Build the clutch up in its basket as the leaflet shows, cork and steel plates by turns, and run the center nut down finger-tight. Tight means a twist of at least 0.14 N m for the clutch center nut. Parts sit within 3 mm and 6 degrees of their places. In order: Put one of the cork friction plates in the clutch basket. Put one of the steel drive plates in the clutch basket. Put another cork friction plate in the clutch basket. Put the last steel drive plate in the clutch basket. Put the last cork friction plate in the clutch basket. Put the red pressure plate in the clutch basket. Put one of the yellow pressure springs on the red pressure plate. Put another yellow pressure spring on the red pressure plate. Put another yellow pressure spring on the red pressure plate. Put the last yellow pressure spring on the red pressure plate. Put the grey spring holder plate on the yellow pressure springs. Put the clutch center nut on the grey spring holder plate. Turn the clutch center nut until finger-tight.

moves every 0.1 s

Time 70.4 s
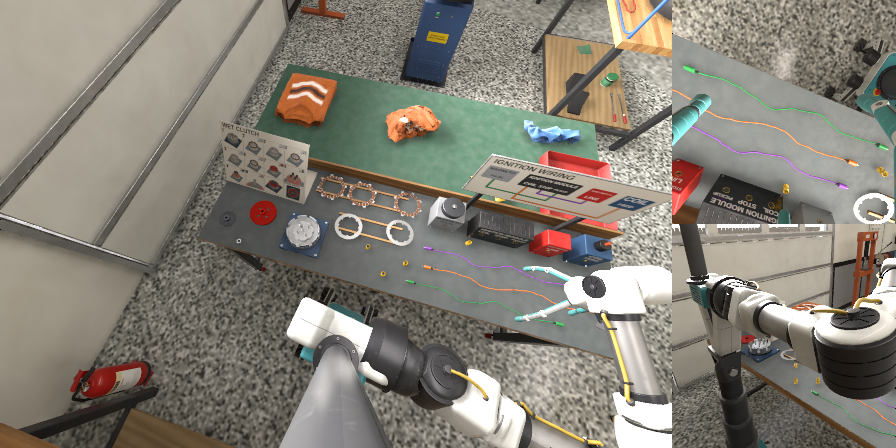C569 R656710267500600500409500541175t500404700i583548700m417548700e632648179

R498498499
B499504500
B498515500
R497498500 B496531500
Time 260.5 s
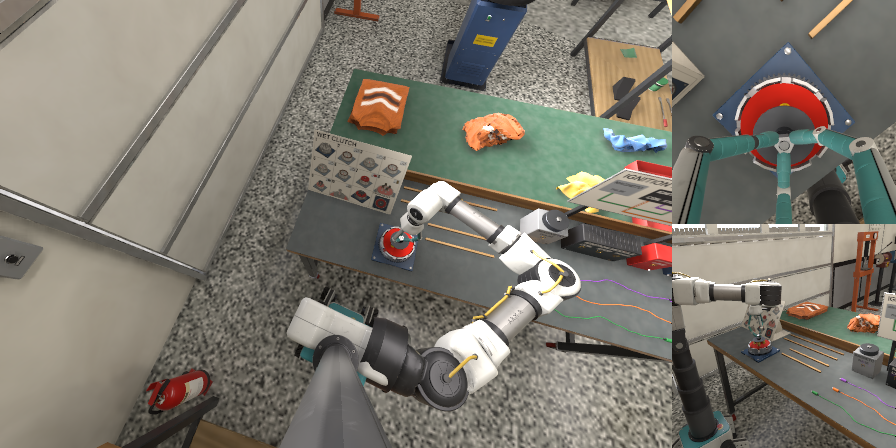C569 R565751332500600500492500400013t500487699i512506699m488506699e630665273

R499499498500576500500
R499499498500576500500
R499499498500576500500
R498498499500576500500i479489491e500506498
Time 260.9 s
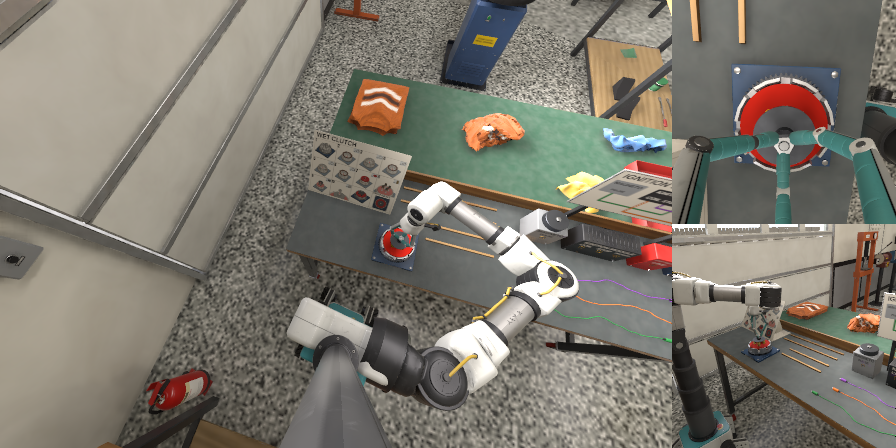C569 R566751332500600500424500435013t500487699i511507699m488506699e630667272

R498498499500576500500
R498498499499576500500
R498498499499576500500e500504499
R498498499500573500500
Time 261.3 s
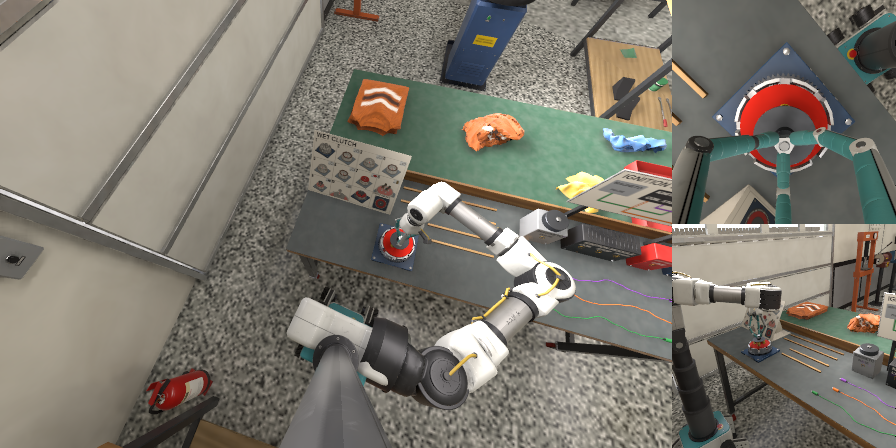C569 R565751332500600500400500509013t500488699i511507699m488506699e630669272

R498498499500555500500
hold
Rt500513496i483490493m519490492
Rt500511497i486491495m516492494
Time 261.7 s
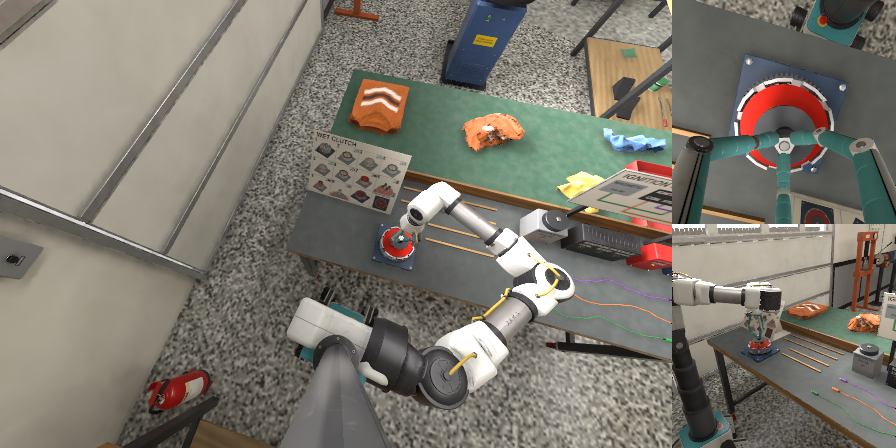C569 R565751332500600500415500553013t500488699i511507699m488506699e630670272

hold
hold
Rt500508498i488494496m512494496
R498499499500497500500t500503499i496498499m504498499
R498499499500489499500t500499500i501500500m499500500
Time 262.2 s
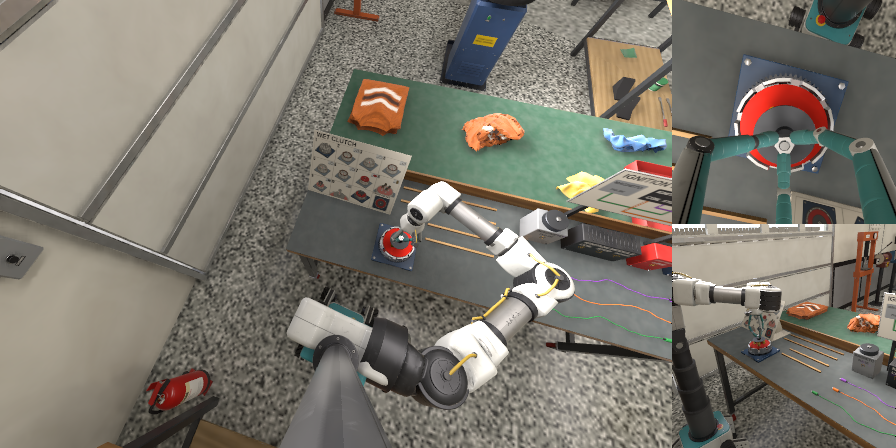C569 R565751332500600500415500553015t500487699i512507700m487507700e630670272

R498499499500479499500t500499500i501500500m499501500
R498499499500462500500t500498500i502501500m499501500
R499499500500446500500t500498500i502501500m499501500
R499499500500434500500t500495499i505503499m496503499
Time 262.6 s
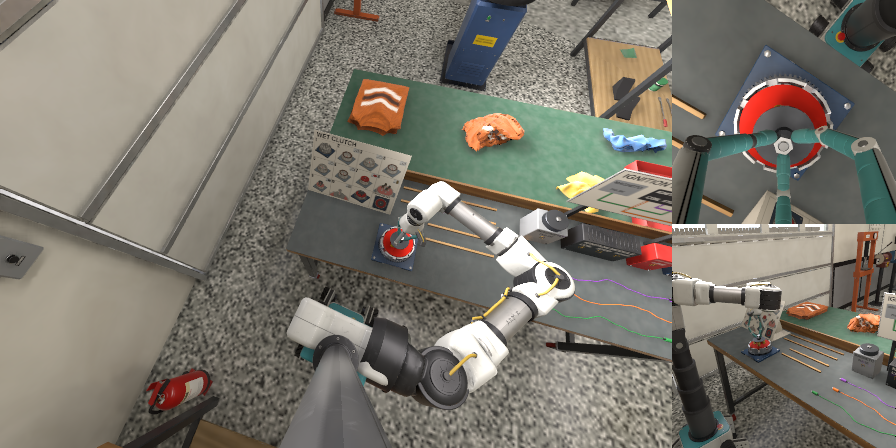C569 R565751332500600500403500525020t500484700i514508700m485508700e630669272

R499499500500428500500t500495499m496503499e502493499
R498499500500426500500t500496500m498502500
R498498500500425500500i501500500
R499499499500425500500
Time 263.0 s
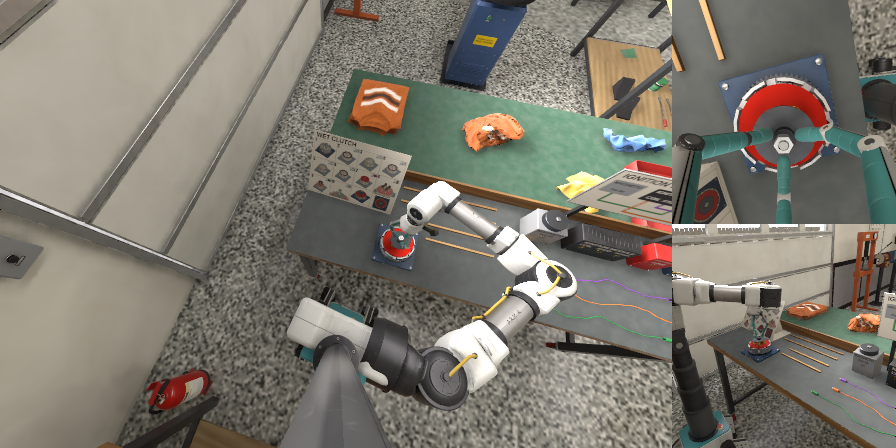C569 R565751332500600500418500443029t500479699i518510699m482511700e629667273

R499499499500425500500e502492499
R499499499501425500500
R499499499501424500500
R498499499500424500500
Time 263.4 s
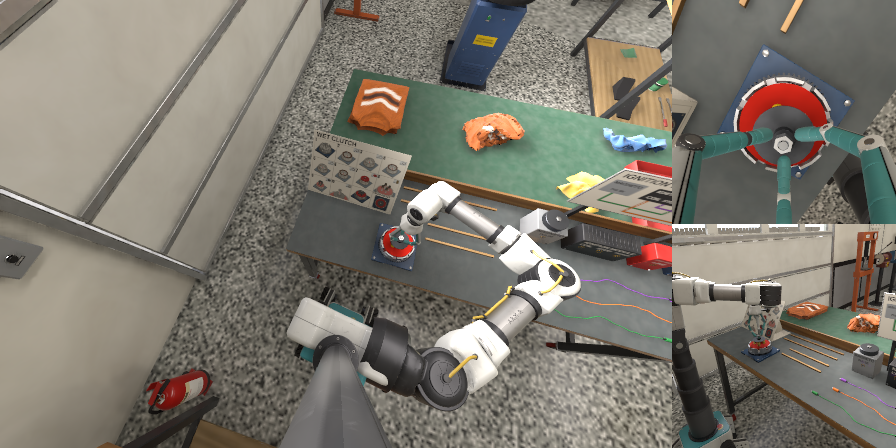C569 R565751332500600500482500402029t500479699i518510699m482511700e630665273

R499499499500424500500
R499499500500425500500
R499499500500425500500e501495499
R499498500500425500500
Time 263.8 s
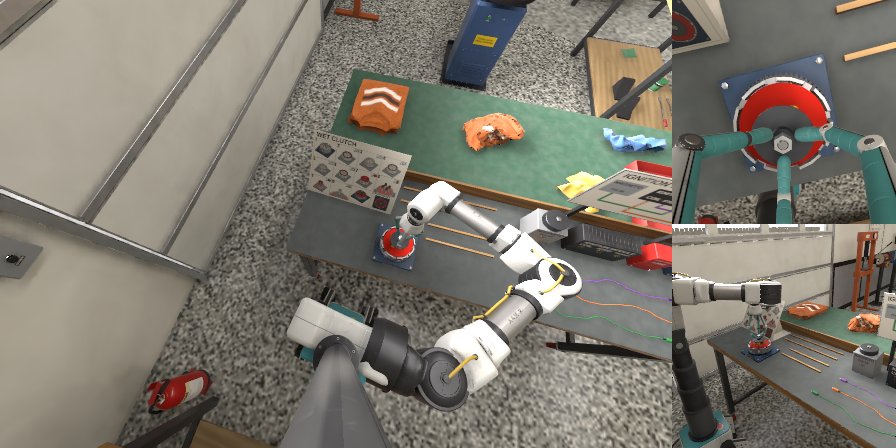C569 R565751332500600500557500418029t500479699i518510699m482511700e630664273

R498498499500424500500
R498499499500424500500
R498499499500424500500e501495499
R499499499500425500500
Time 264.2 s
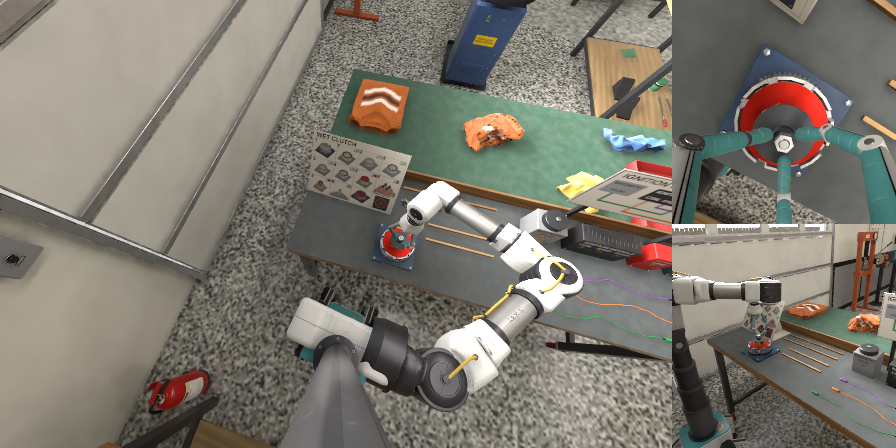C569 R565751332500600500599500483029t500479699i518510699m482511700e629663274

R499499500500425500500
R499499500500425500500
R499499500500425500500e501496499
R499499500500424500500
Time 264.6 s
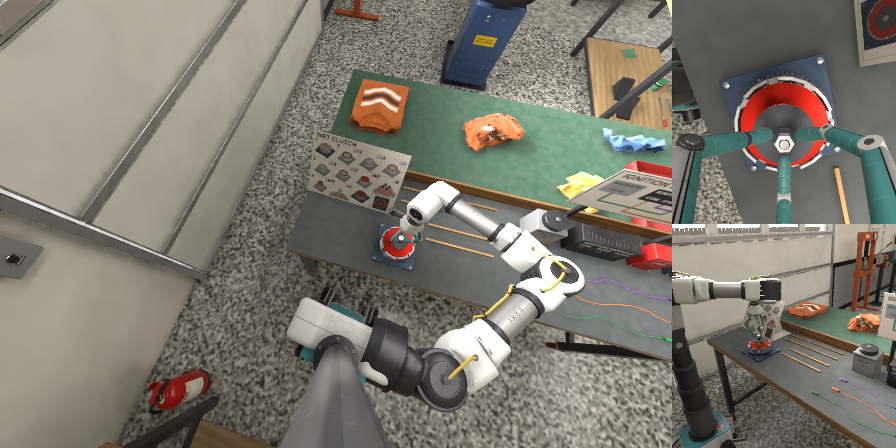C569 R565751332500600500582500557029t500479699i518510699m482511700e629661274

R498499499500424500500
R498499499500424500500
R498499499500428500500e501495499
R499499500500447500500
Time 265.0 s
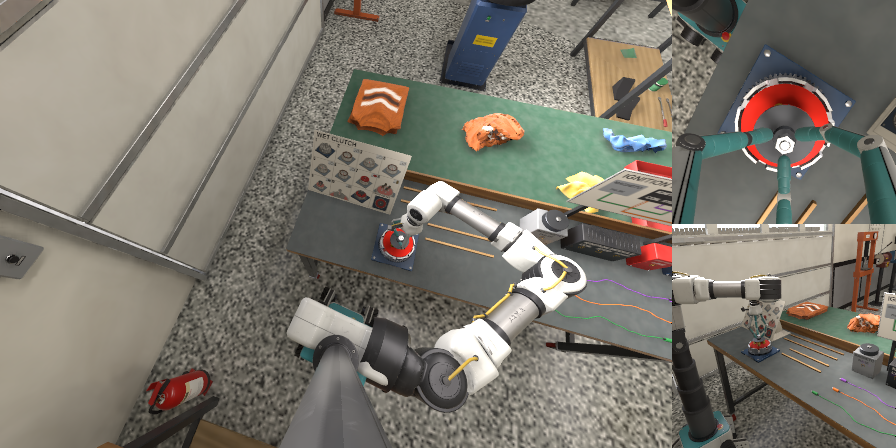C569 R565751332500600500518500598029t500479699i518510699m482511700e629660274

R499498500500468500500
hold
hold
hold
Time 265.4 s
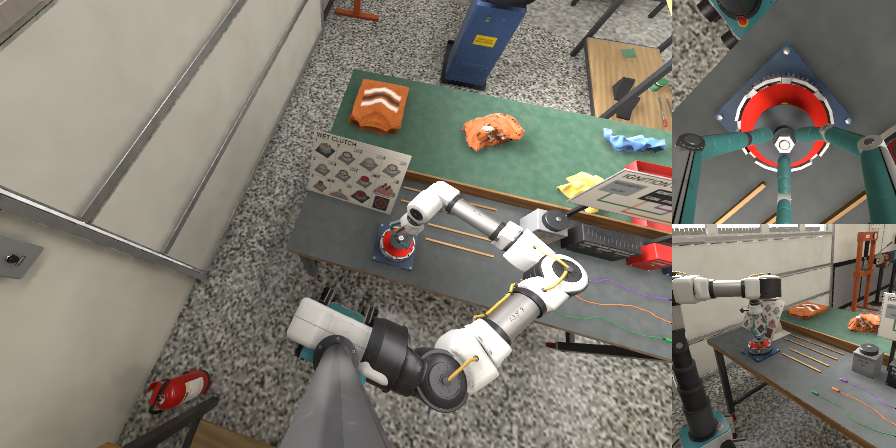C569 R565751332500600500499500600029t500479699i518510699m482511700e629659274

hold
Rt500502500i498499500m503498499
R498499499500501500500t500504500i496498500m505497499
R498499499500504500500t500504500m505497500
R498499499500509500500t500504500i496498500
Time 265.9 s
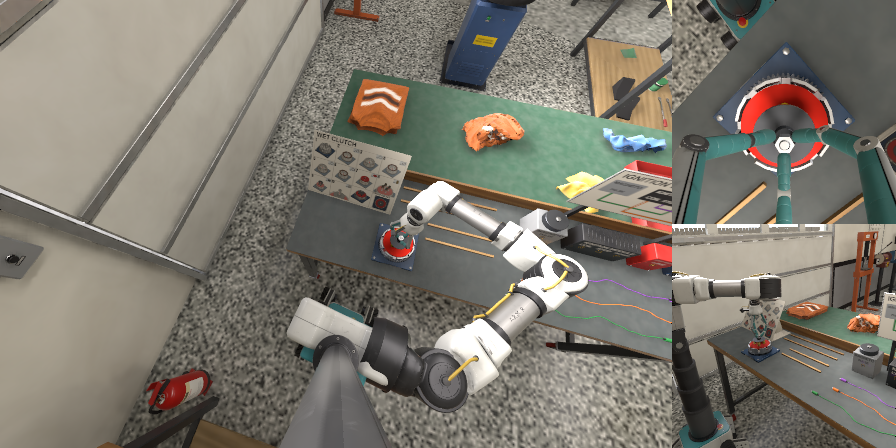C569 R565751332500600500501500600020t500483699i514508699m486508699e629659274

R499499499500527500500t500504500i497498500m503498500
R499500499500547500500t500504500i497498500m504497500
R499500499500564500500t500504500i500501500m500499500
R499500499500572500500t500503499i495498498m504496498e501503498
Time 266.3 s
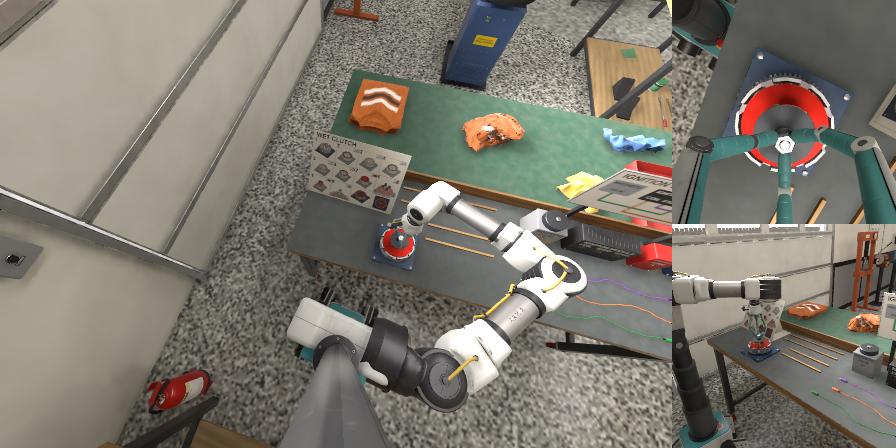C569 R565751332500600500537500593017t500486700i514507700m487508700e630660274

R499500500500576500500t500508497i486494495m513492495
R499499500500577500500t500514494i478489491m520488491
R499499500500577500500t500515494i478489491m520488491
R499499500500577500500
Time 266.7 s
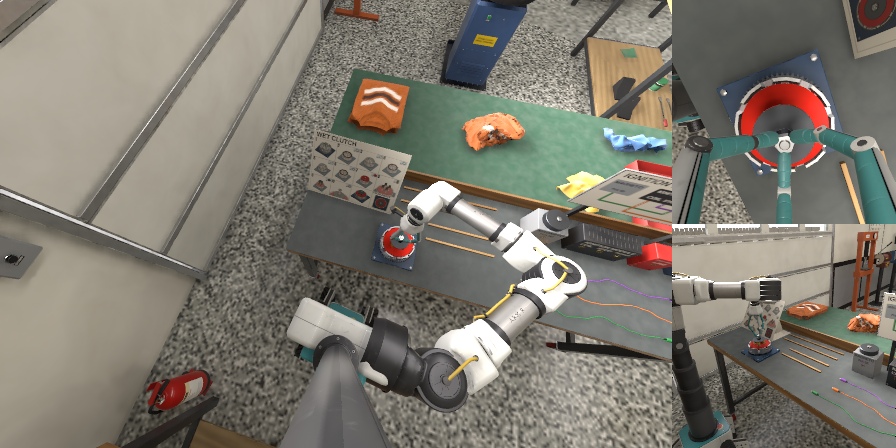C569 R565750332500600500592500539014t500487698i513506699m489507699e630660274

R499499500500577500500
R499499499500578500500
R499499499500578499500e501502498
R499499499500578499500
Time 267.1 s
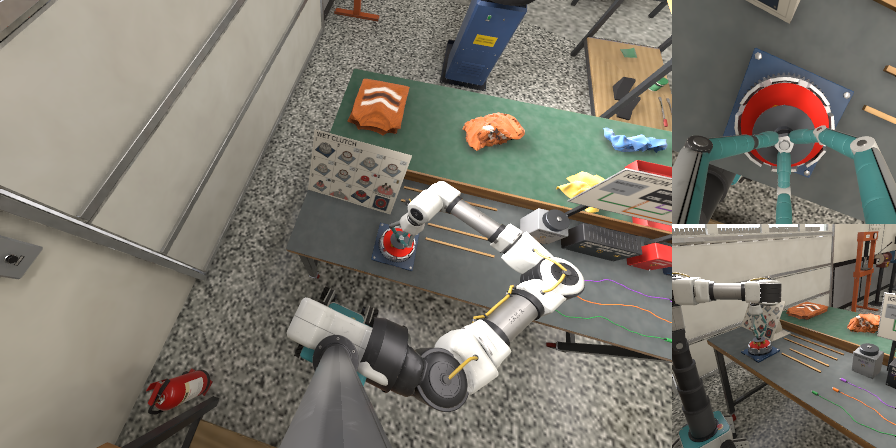C569 R565751332500600500587500451014t500487699i512506699m489506699e630662273

R499499499500577499500
R499499499500577500500
R499499499500577500500
R499499499500577500500
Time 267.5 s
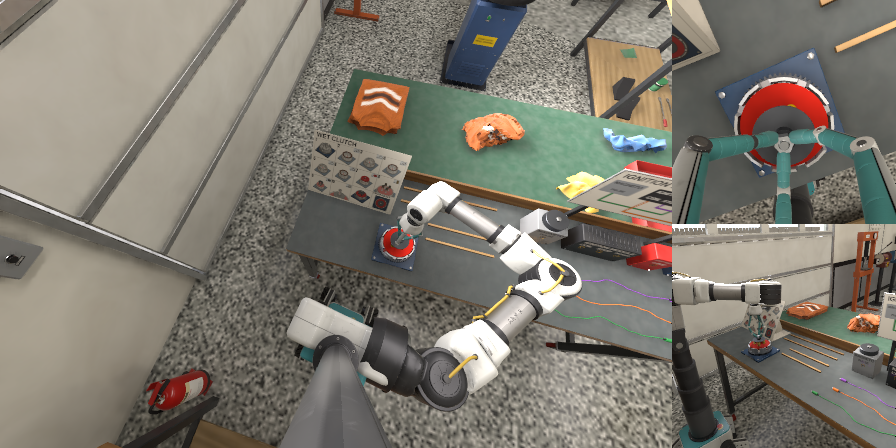C569 R565751332500600500535500406014t500487699i512506699m488506699e630664273

R499499499500578500500e501505497
R499499499500578500500
R499499499500578500500
R499499499500577500500
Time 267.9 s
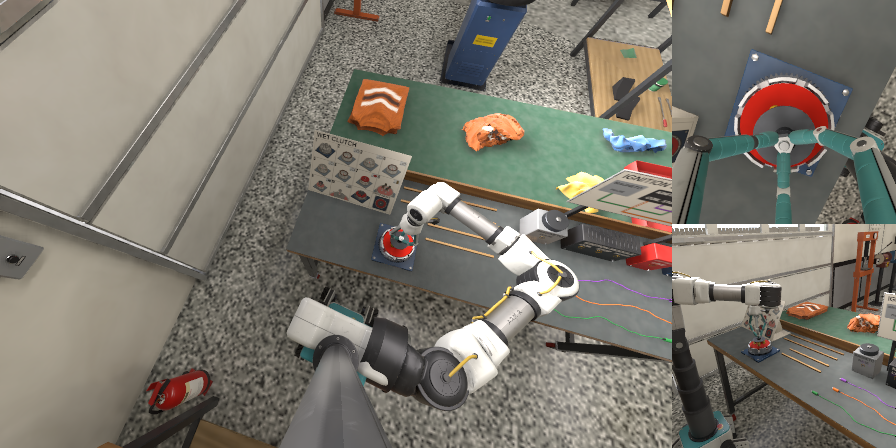C569 R565752332500600500447500415014t500487698i512506699m488506699e630666272

R499499498500577500500i480490492m521490491e500506498
R499499498500577500500
R499499498500577500500
R498499498499577500500
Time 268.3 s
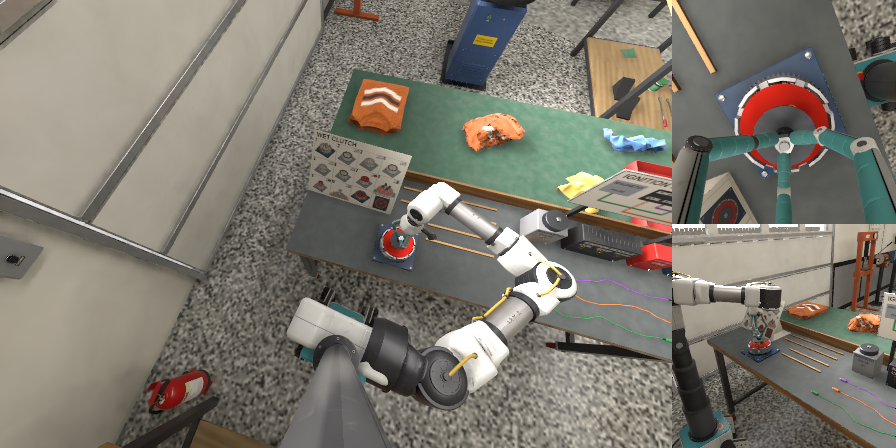C569 R566751332500600500405500469014t500487698i512507699m488507699e630668272

R498499499499577500500e500505499
R498499499500574500500
R498499499500555500500
R498499499500533500500
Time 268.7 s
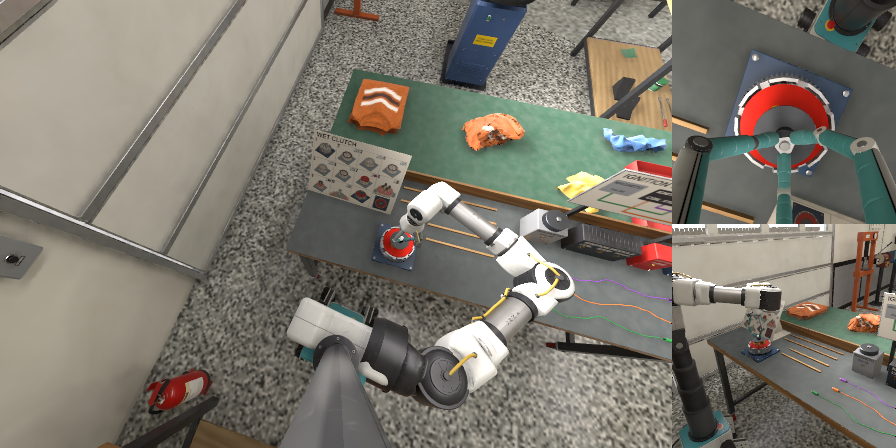C569 R566751332500600500412500547014t500488698i512507699m488507699e630669272

R498499499500515500500
hold
hold
hold
hold
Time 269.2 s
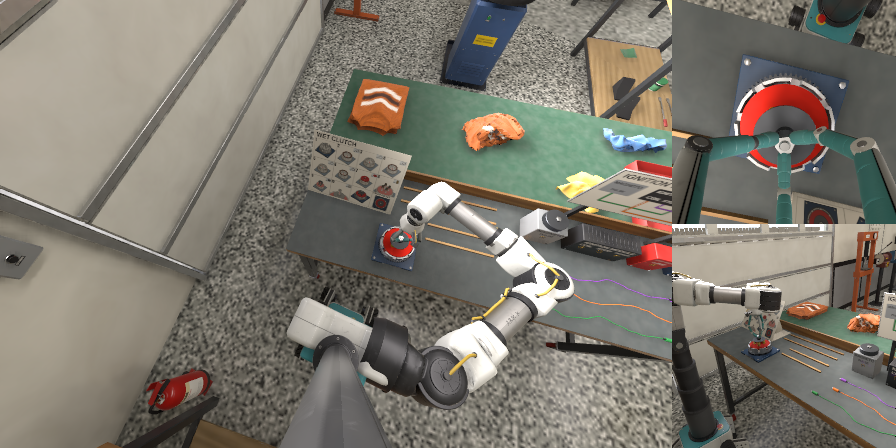C569 R565751332500600500416500555014t500488698i512507699m488507699e630670272

R498499499500499500500t500510497i485491494m517492494
R498499499500497500500t500503499i495497498m506497498
R498499499500489500500t500499500i501500500m499500500
R498499499500479500500t500499500i501501500m499501500
R498499499500461500500t500499500i502501500m499501500
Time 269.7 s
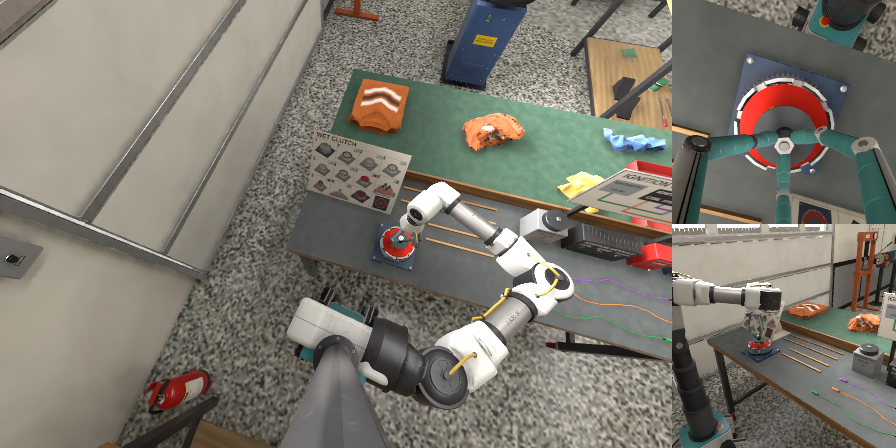C569 R565751332500600500413500550017t500486699i513508699m486507700e629670272

R499499500500445500500t500498500i502501500m499502500
R499499500500433500500t500496500i503502500m498502500
R499499500500427500500e501492500
R498499500500425500500t500499500
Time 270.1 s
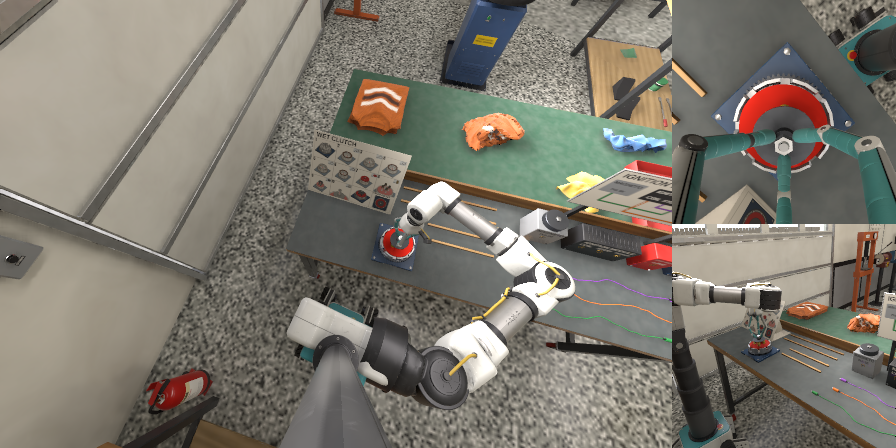C569 R565752332500600500401500488024t500482699i516509699m484510700e629669272

R498499500500424500500t500499500i501501500m498501499
R498499499500424500500i502501501m498501500
R498499499501424500500t500498501
R499499499501423500500i501500500e502491499
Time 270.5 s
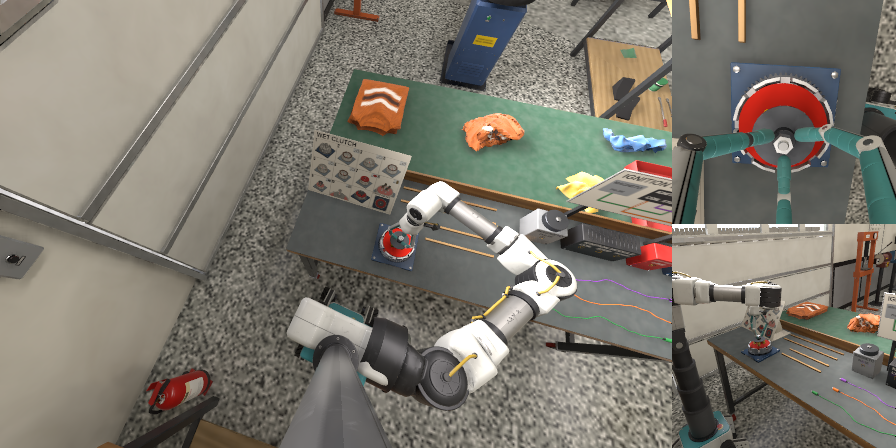C569 R565752332500600499439499421028t500481699i518511700m482511700e629667273

R499499499501423500500
R499498500500423500500
R498498500500424500500
R498499500500424500500
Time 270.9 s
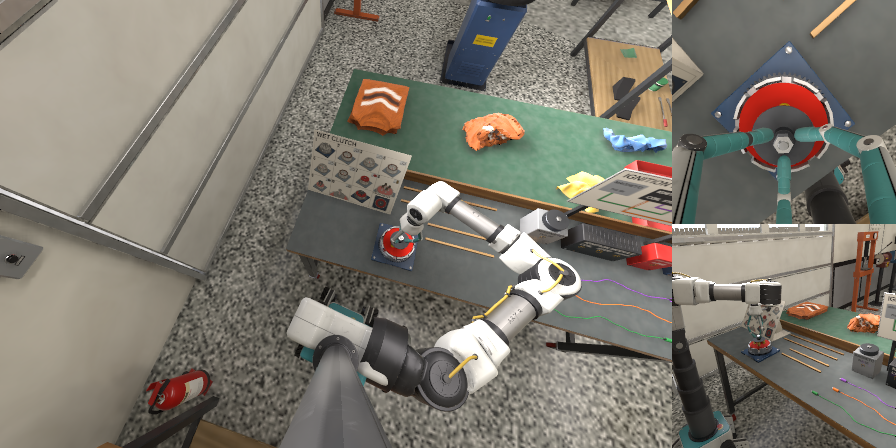C569 R565751332500600500515500401028t500480700i518510699m482511700e629664273

R498499499500424500500
R499499499500423500500
R499499499500423500500e501494499
R499499500500423500500
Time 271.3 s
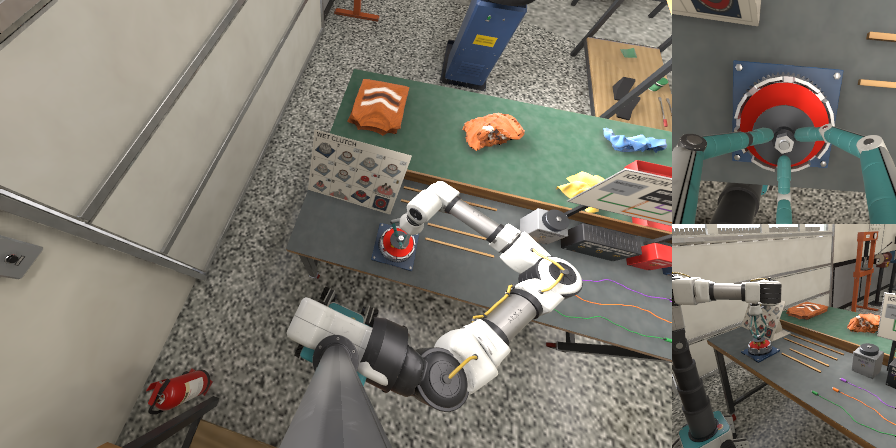C569 R565751332500600500581500441028t500480700i518510699m482511700e629663274

R498499500500423500500
R498499500500423500500
R498499500501424500500
R499499499500424500500e502494498
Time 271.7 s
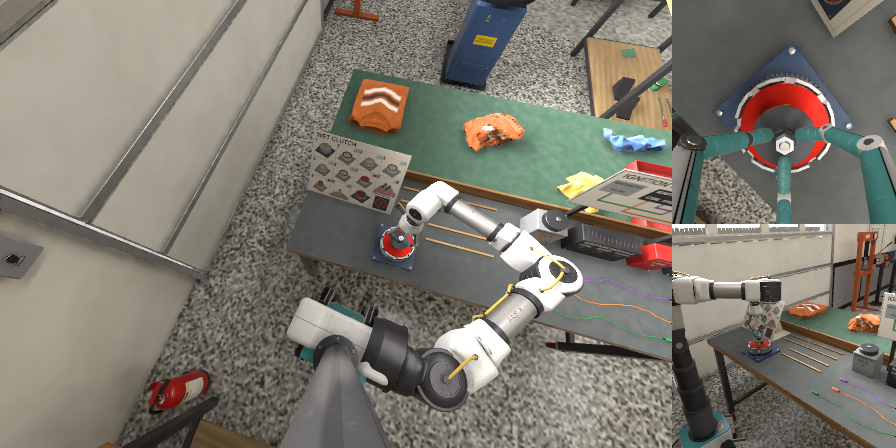C569 R565752332500600500598500517028t500480700i518510699m482511700e629662274

R499499499500424500500
R499499499500423500500
R498499500500423500500
R498499500500423500500
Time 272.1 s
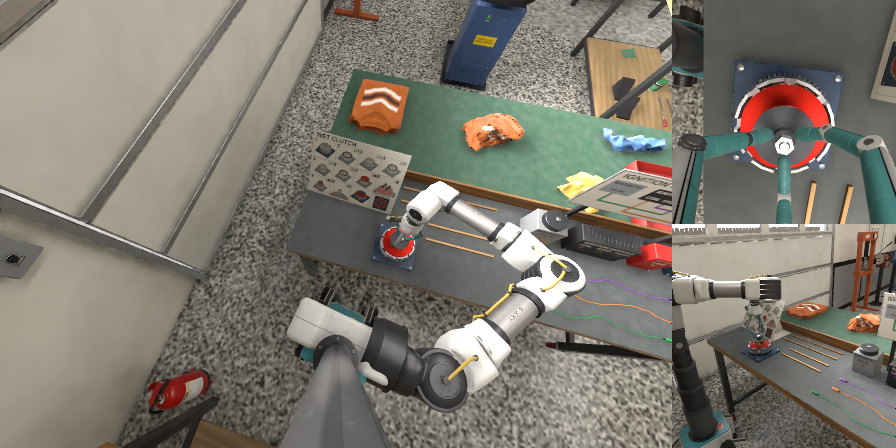C569 R565752332500600500556500583028t500480700i518510699m482511700e629660274

R499498499500427500500
R499499499500446500500
R499499499500467500500
hold
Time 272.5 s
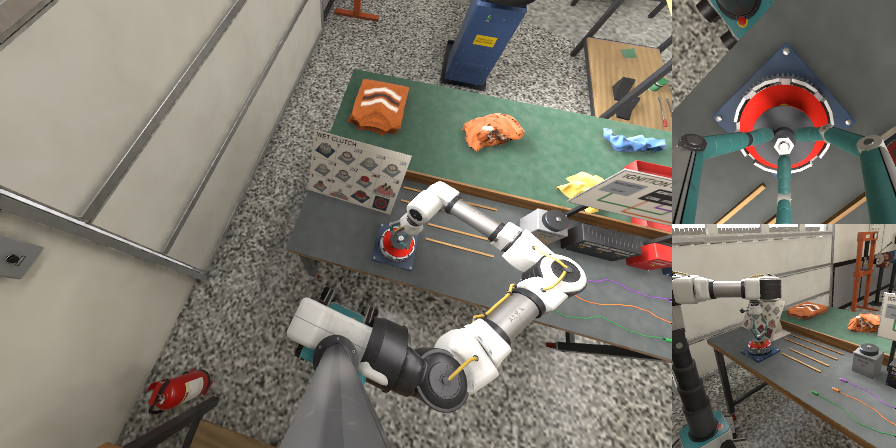C569 R565752332500600500496500600028t500480700i518510699m482511700e629660274

hold
hold
hold
R498499500500501500500t500503500i498499500m503498500
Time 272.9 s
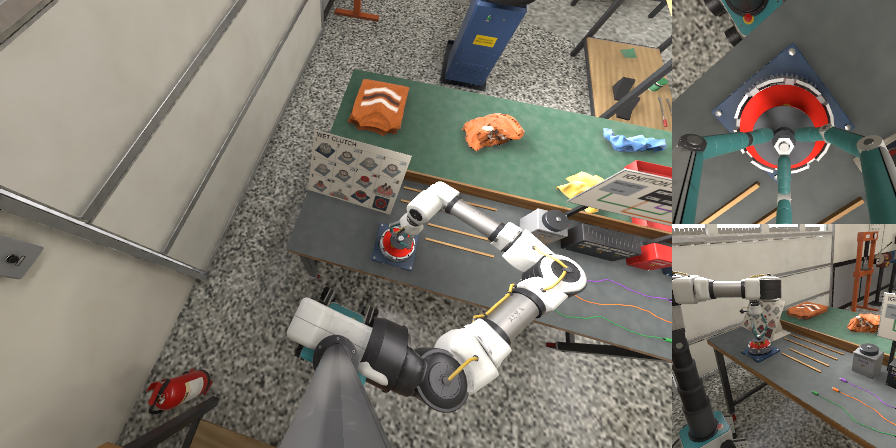C569 R565752332500600500491500600028t500480700i518510699m482511700e629660274

Rt500505500i496498500m505497500
R498499500500504500500t500505500
R498498499500509500500t500505500i496498500m505497500e501496499
R499498499500528500500t500505500i496498500m505497500
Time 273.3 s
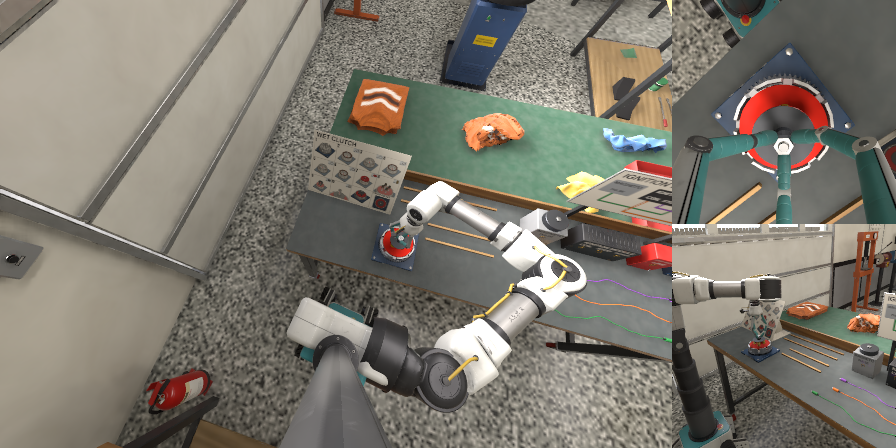C569 R565751332500600500497500600017t500485700i513508699m487508700e629660274

R499498499500548500500t500501500m501499500
R498499500500565500500t500502499i500499500m502498499
R498499500500573500500t500508497i492495497m510493496
R499499500500576500500t500514495i485492494m517488493
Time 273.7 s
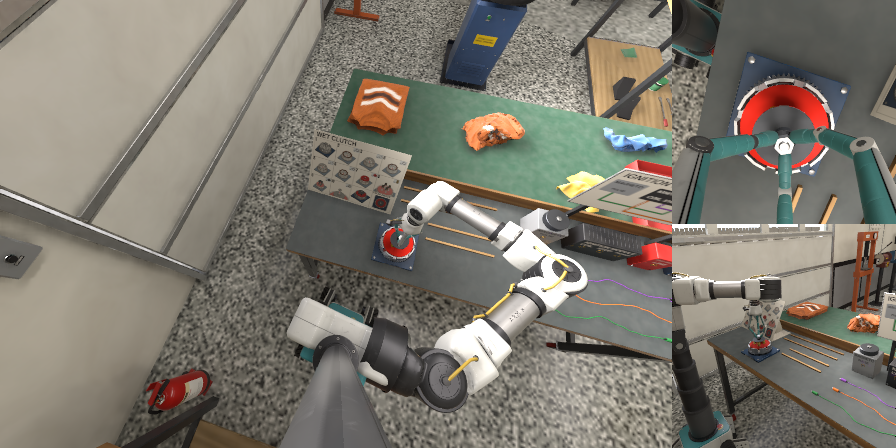C569 R565751332500600500557500582015t500487699i512506699m488508700e629659274

R499499500500578500500t500517493i480490491m521486490
R499499500500578500500t500517494i479490491m522485490e501504497
R499499500500579500500t500515495i481491492m519486491
R499498500500579500500t500513496i483493494m517487493
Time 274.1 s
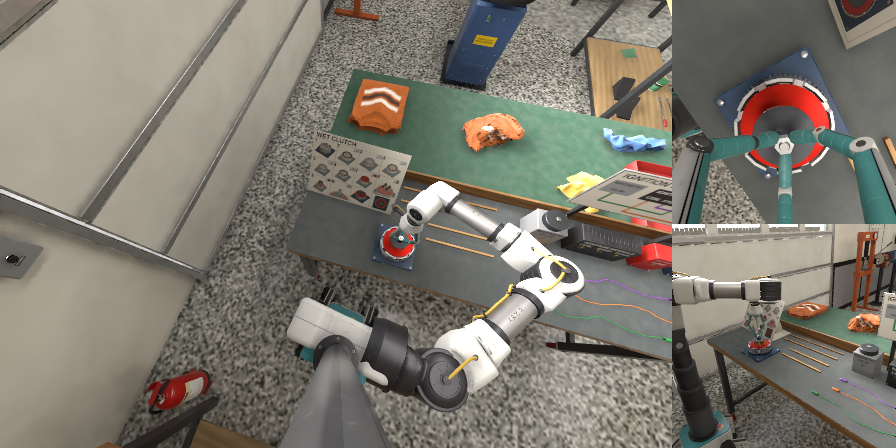C569 R565752332500600500599500515014t500487699i512506699m488508700e629662274

R499498499500579500500t500511497i485494495m515488494
R499498499500578500500e501502498
R498498499500578500500t500512496m514488493
R498499499500578500500
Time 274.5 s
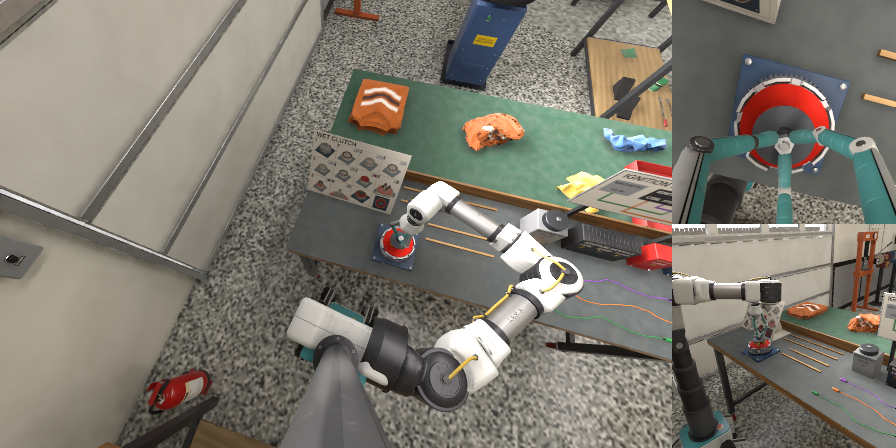C569 R565751332500600500579500438014t500487699i512506699m488508700e629662274

R498498499500579500500t500513496i484494494m516488493
R498498499500579500500t500512496m514488493
R498498499500579500500i484495494
R498498499499579500500t500513496i483494494m515488493
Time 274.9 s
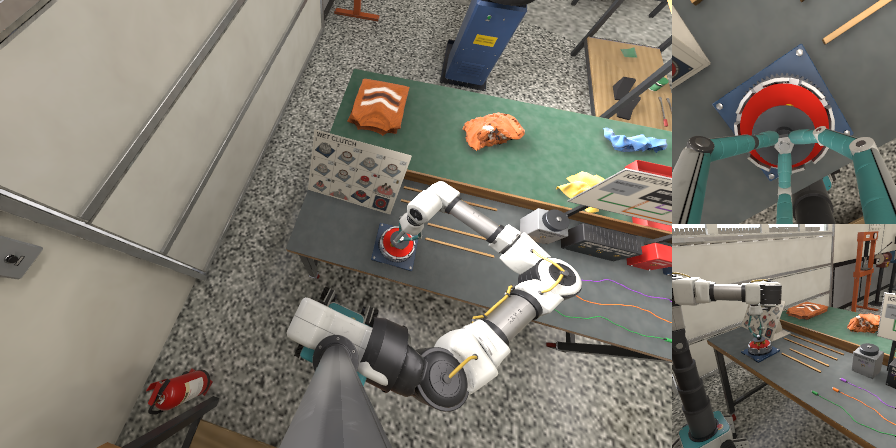C569 R565751332500600500509500400014t500487699i512506699m488508700e629664273

R498498500500578500500t500514495i481493493m518487492e500505498
R498498500500578500500t500516494i479492491m519485491
R498498500500578499500t500517494i478491491m521485490
R498498500500579500500t500515495i480492492m518486491
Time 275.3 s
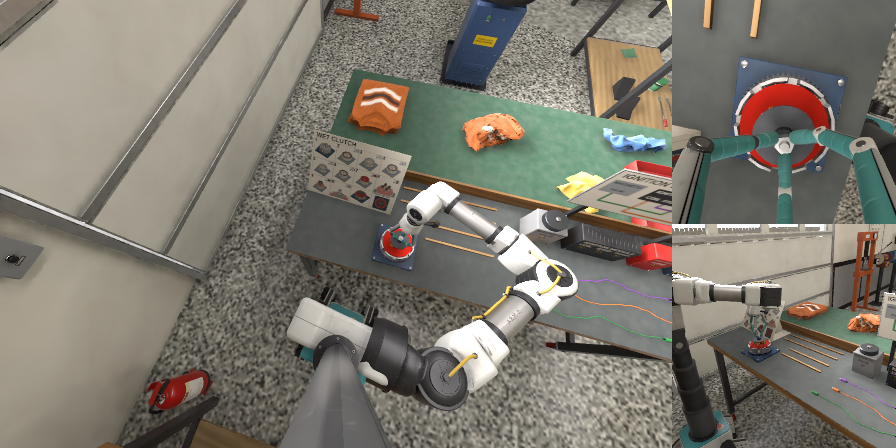C569 R565752333500600500433500425014t500487699i512506699m488508700e629666273

R498498500500579500500t500516494i478491491m520484490e500506498
R498498500500579500500
R498498500500579500500i478492491
R498498500500579500500
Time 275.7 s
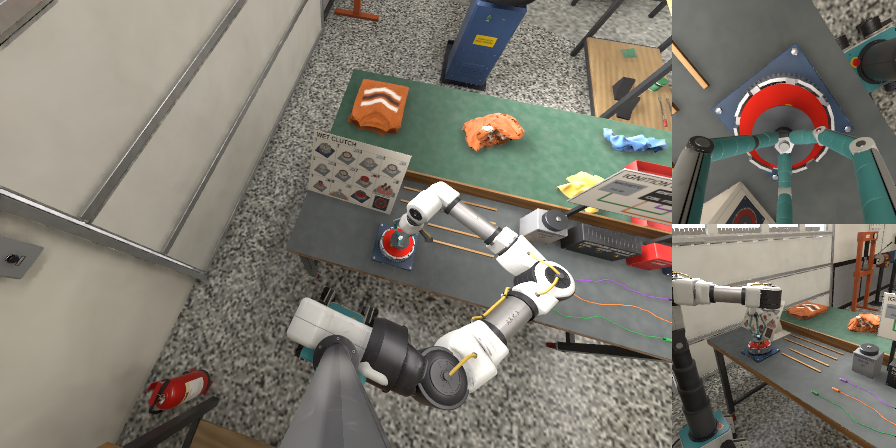C569 R565752332500600500400500498014t500487699i512506699m488508700e629668273

R498498500500575500500e501504497
R498498501500556500500
hold
hold
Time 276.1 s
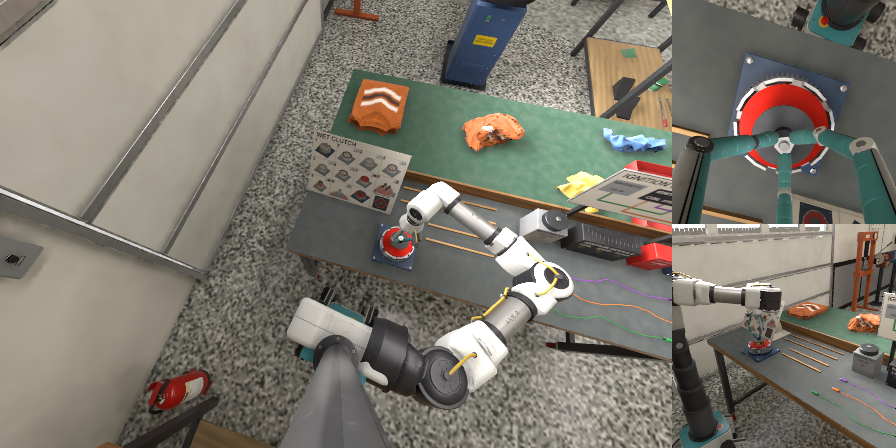C569 R565752333500600500415500552014t500487699i512506699m488507700e629670273

hold
hold
hold
Rt500513496i483494494m515488493
R498498500500497500500t500504499i494498498m505496498
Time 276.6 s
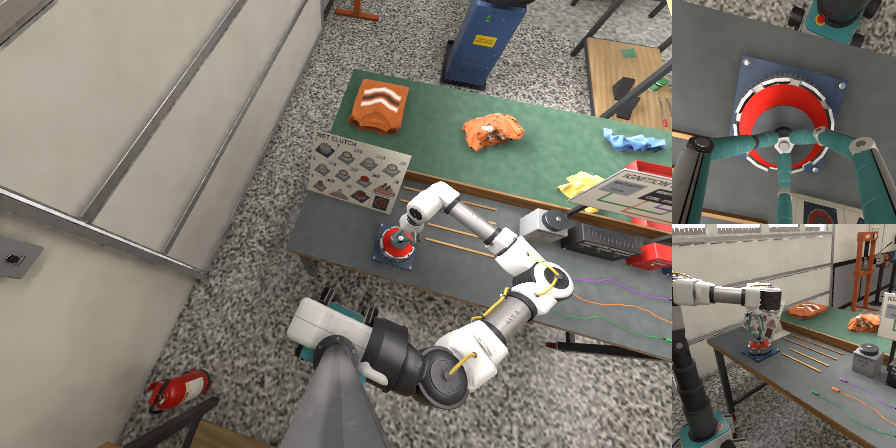C569 R565752333500600500416500555014t500487699i512506699m488507700e629670273

R498498500500489500500t500499500i501500500m499500500
R498498501500479500500t500499500i501501500m499501500
R498498500500461500500t500499500i502501500m499501500
R498499500500445500500t500499500i502501500m498502500
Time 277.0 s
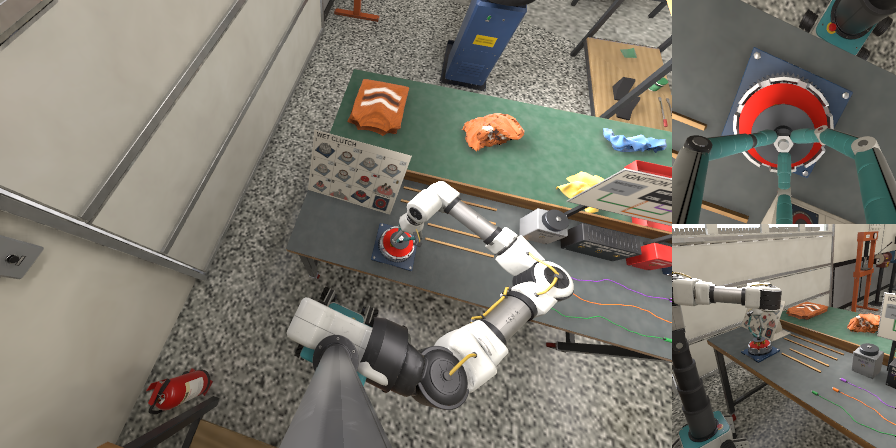C569 R565752333499600500405500533019t500484700i514507699m487508700e629669273

R499499499501433500500t500495499i504503500m495503500
R499499500501427500500t500494499
R499499499501425500500e502493498
R499499499500424499500t500499500
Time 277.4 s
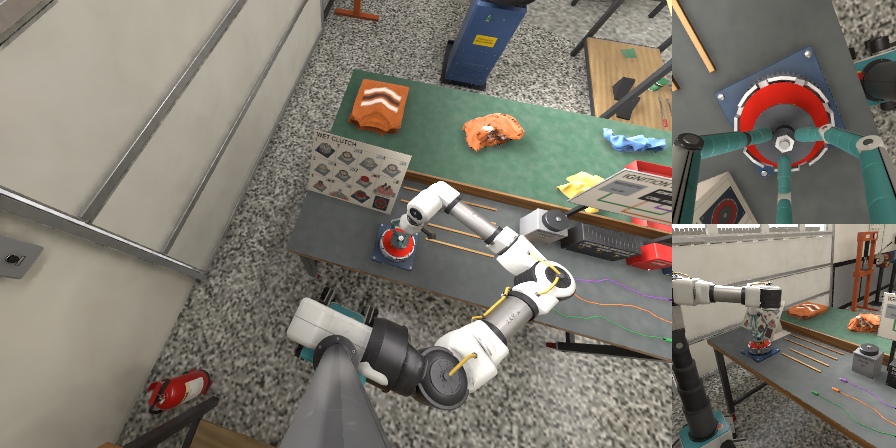C569 R565752333499600500408500460029t500478699i518510699m482511700e629668273

R498499499500423499500
R498499499500423500500
R499499499500423500500
R499499499500423500500e502492499
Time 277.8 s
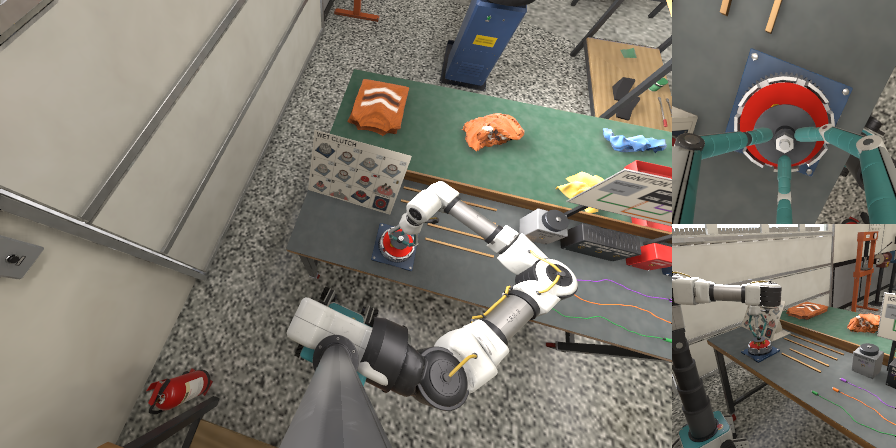C569 R565752333500600500465500406029t500479699i518510699m482511700e629666273

R499499500500424500500
R499499500500424500500
R498499500500424500500
R499499499500423500500
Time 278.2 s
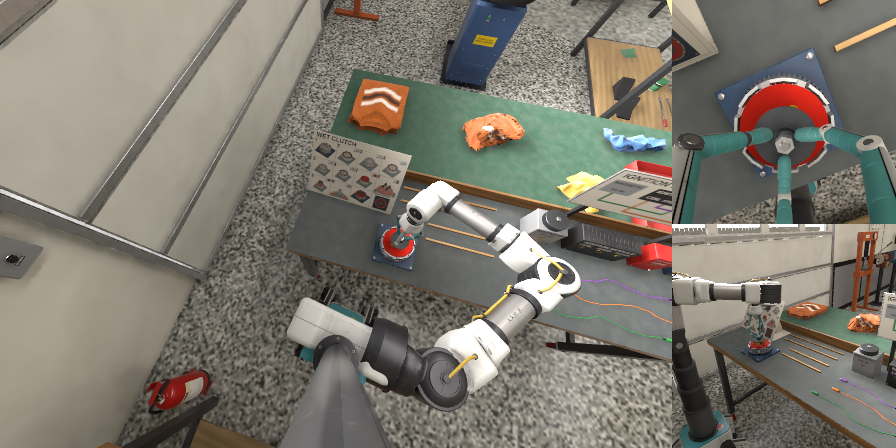C569 R565751333500600500543500410029t500479699i518510699m482511700e629664274

R499499499501423500500
R499499499500423500500e502494498
R499499499500423500500
R498499499500423500500
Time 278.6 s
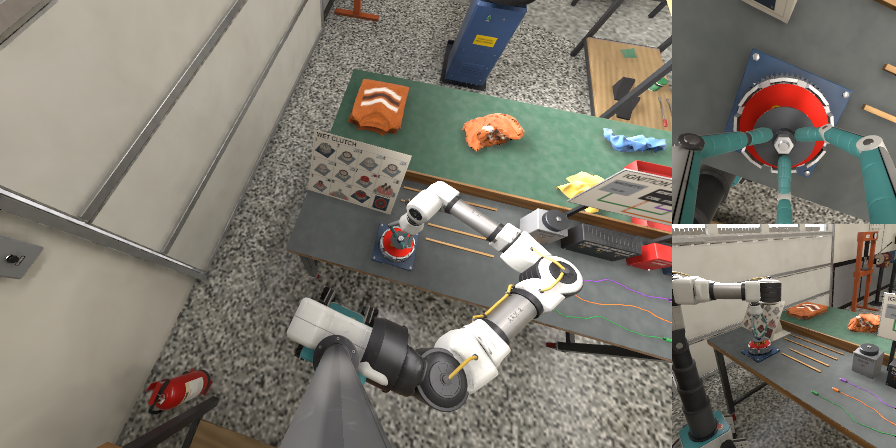C569 R565752333500600500595500468029t500479699i518510699m482511700e629662274

R498499500500424500500
R498498500500424500500
R499498500500424500500e501494499
R499499500500423500500
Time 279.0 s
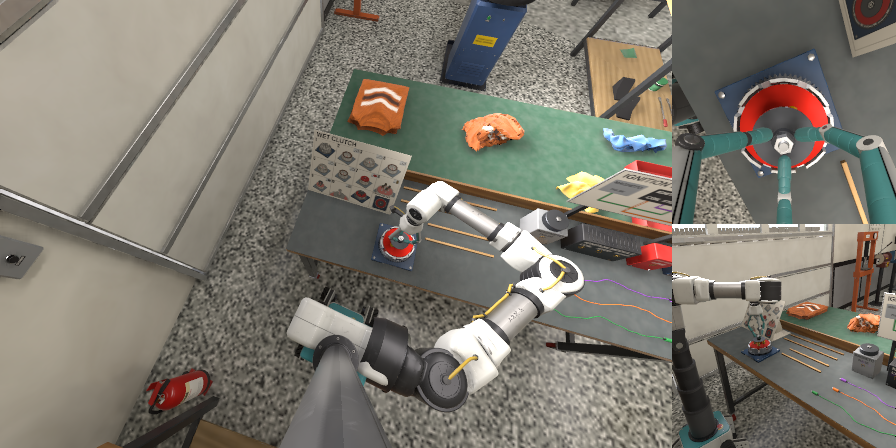C569 R565752333500600500589500545029t500479699i518510699m482511700e629661274

R499499499500423500500
R499499499500423500500
R499499499500423500500
R499499499500427500500
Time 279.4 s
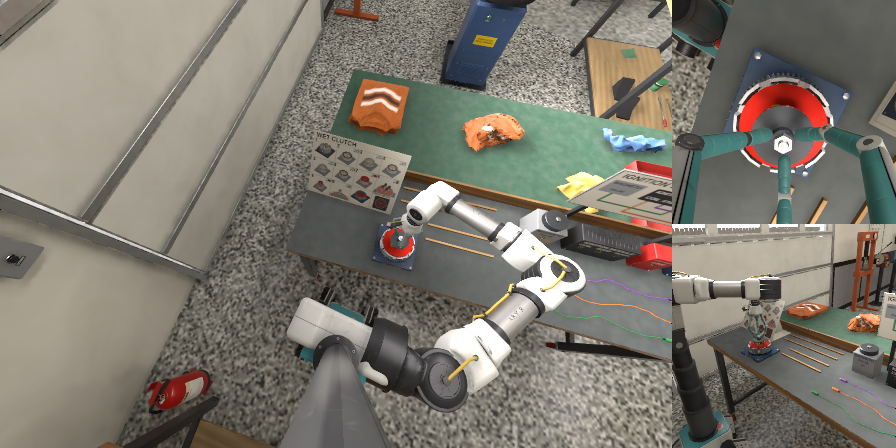C569 R565752333500600500529500596029t500479699i518510699m482511700e629660274

R498499500500446500500
R498499500500467500500
hold
hold
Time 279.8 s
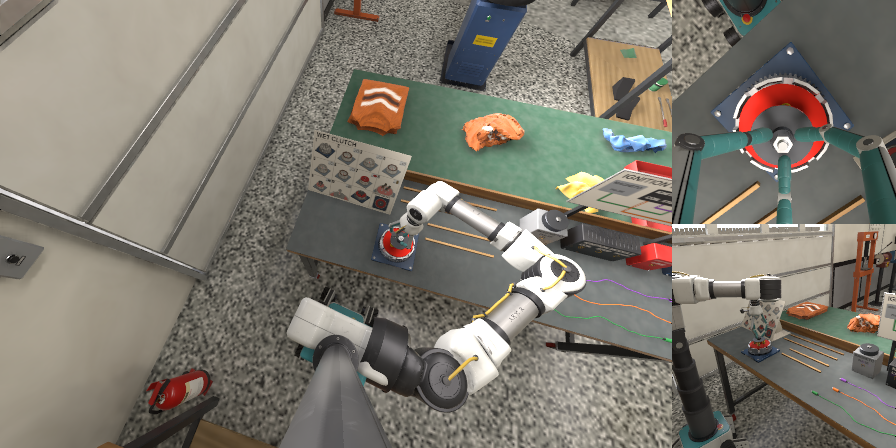C569 R565752333500600500492500600029t500479699i518510699m482511700e629660274

hold
hold
R499499499500501500500t500501500i498499500m503498499e501496499
Rt500504500i496498500m505496499e501496499
R499499499500502500500
